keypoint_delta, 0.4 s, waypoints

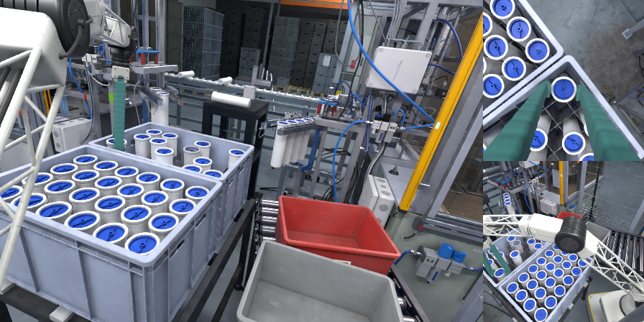R -474 430 1027, -9 100 -5, -44 0 90, 77. Camera 513, 5 41 91, 99 -11 0

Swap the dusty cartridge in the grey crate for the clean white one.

R499510500495500509506500488
